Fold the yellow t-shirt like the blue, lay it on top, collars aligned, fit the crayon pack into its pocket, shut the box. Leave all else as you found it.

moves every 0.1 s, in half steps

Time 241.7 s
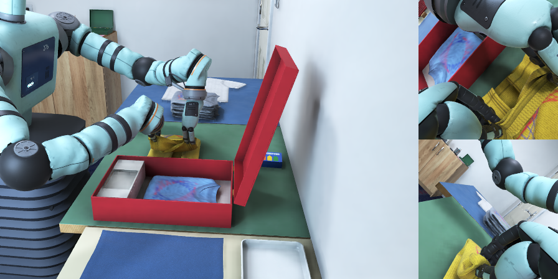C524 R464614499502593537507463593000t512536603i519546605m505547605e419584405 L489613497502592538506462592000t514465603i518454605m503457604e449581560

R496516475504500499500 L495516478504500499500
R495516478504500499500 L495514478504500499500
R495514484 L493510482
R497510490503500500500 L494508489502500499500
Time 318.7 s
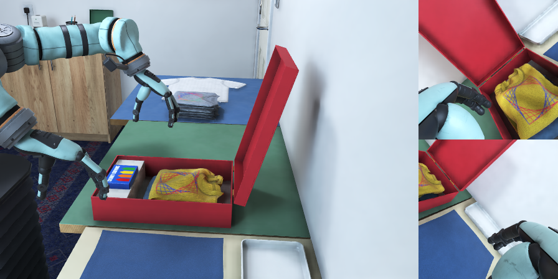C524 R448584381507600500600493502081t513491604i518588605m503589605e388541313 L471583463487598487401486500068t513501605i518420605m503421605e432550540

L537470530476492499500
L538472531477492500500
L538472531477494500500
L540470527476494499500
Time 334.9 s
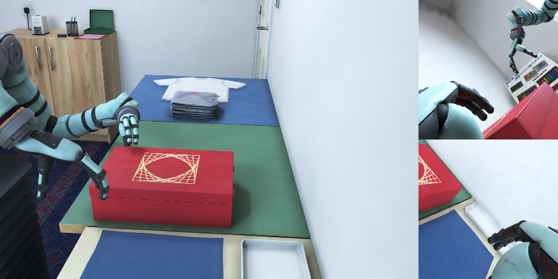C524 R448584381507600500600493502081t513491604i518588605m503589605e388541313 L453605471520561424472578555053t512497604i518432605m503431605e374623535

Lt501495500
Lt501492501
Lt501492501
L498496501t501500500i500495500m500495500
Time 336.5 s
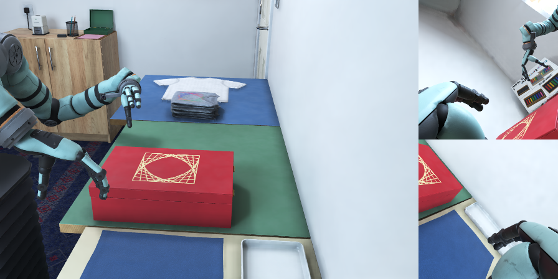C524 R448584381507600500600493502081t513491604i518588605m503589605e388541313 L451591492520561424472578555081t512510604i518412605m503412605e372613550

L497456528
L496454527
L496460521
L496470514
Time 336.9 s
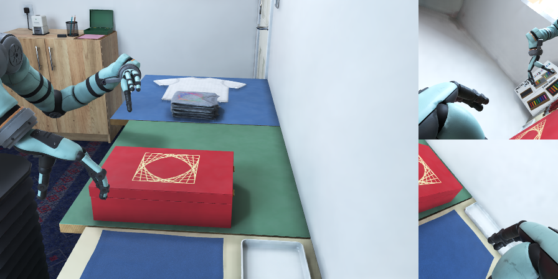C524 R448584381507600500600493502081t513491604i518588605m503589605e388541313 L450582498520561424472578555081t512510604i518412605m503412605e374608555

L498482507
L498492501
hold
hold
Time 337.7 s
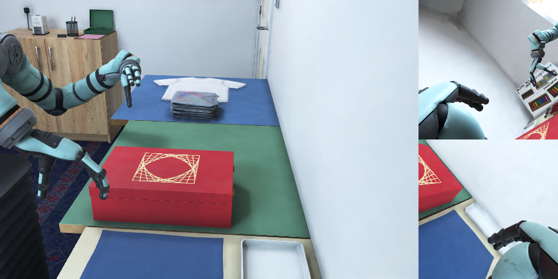C524 R448584381507600500600493502081t513491604i518588605m503589605e388541313 L450580498520561423472579555081t512510604i518412605m503412605e374607556

hold
hold
hold
hold
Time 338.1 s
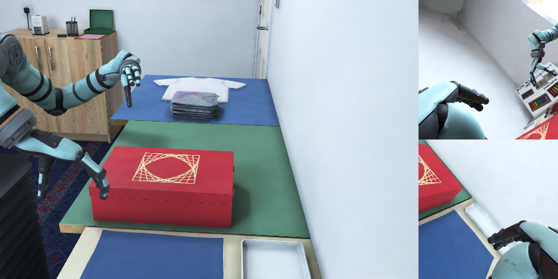C524 R448584381507600500600493502081t513491604i518588605m503589605e388541313 L450580498520561423472579555081t512510604i518412605m503412605e374607556

done
